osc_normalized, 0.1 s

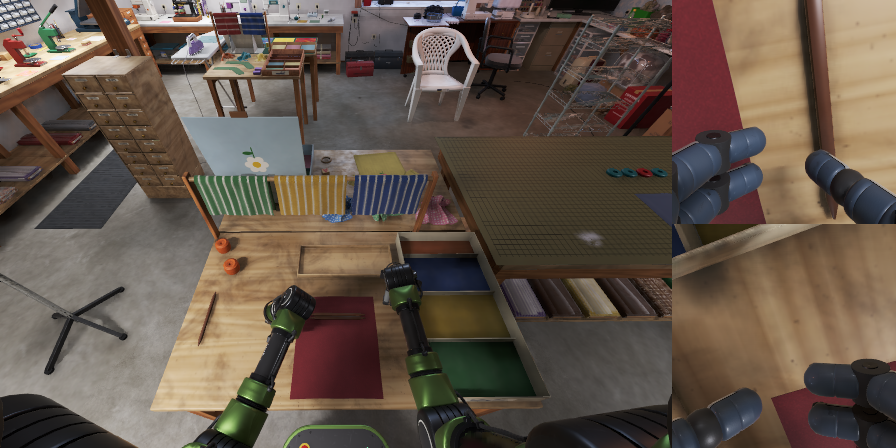R 556 -189 76, 0 1 -100, -97 23 0, 22, tips 0 -20 130, 12 19 131, -12 19 131. L 442 169 58, 0 0 -100, 26 97 0, 23, tips 0 21 146, 12 -19 146, -12 -19 147. Base. Head 0 48. Camera 112 0 941, 67 0 -74, 0 -100 0

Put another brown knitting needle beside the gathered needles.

[0.000, 0.000, 0.000, 0.000, 0.000, 0.000, 0.65, 0.000, 0.000, 0.000, 0.000, 0.000, 0.000, 0.000, 0.000, 0.000, -0.014, 0.044, -0.025, 0.001, 0.006, 0.083, 0.64, 0.000, 0.000, 0.000, 0.000, 0.000, 0.000, 0.000, 0.000, 0.000, 0.000, 0.000, 0.000, 0.000, 0.000]
